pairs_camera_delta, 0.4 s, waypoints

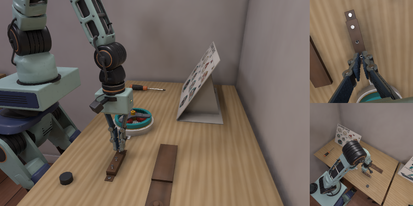R -114 130 713, 1 91 42, -98 -6 17, 8. Base. Camera 466, -1 -91 -42

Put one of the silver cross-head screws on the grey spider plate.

position x=+1 y=-42 z=-4 rotation rx=-0.1 ry=-6.7 rz=-2.7 grip=-2 | base forward=+0 left=+0 turn_left=+0.0
